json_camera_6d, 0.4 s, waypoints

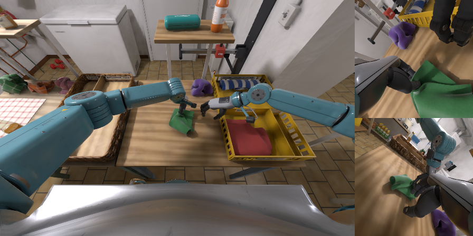R 159 -11 577, -13 50 86, -94 -33 5, 42, tips 15 19 125, 21 75 125, 4 76 125. L 23 -32 662, -8 72 69, -32 64 -70, 1, tips 16 -41 123, 21 -57 125, 4 -57 125. Base. Head 0 57. Camera 582, 0 -54 -84
{"right": {"position": [0.159, -0.011, 0.577], "rotation": [-0.310, 0.800, -0.514, -0.942, -0.333, 0.049], "gripper": 0.042, "thumb": [0.015, 0.019, 0.125], "index": [0.021, 0.075, 0.125], "middle": [0.004, 0.076, 0.125]}, "left": {"position": [0.023, -0.032, 0.662], "rotation": [0.944, 0.278, -0.177, -0.319, 0.636, -0.703], "gripper": 0.001, "thumb": [0.016, -0.041, 0.123], "index": [0.021, -0.057, 0.125], "middle": [0.004, -0.057, 0.125]}, "base": [0.000, 0.000, 0.000], "head": [0.001, 1.000]}

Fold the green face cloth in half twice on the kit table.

{"right": {"position": [0.159, -0.011, 0.577], "rotation": [-0.310, 0.800, -0.513, -0.942, -0.333, 0.049], "gripper": 0.042, "thumb": [0.015, 0.018, 0.124], "index": [0.021, 0.076, 0.126], "middle": [0.004, 0.076, 0.125]}, "left": {"position": [0.027, -0.040, 0.670], "rotation": [0.948, 0.267, -0.175, -0.319, 0.788, -0.527], "gripper": 0.019, "thumb": [0.015, -0.031, 0.125], "index": [0.021, -0.063, 0.125], "middle": [0.004, -0.062, 0.125]}, "base": [0.000, 0.000, 0.000], "head": [0.001, 1.000]}
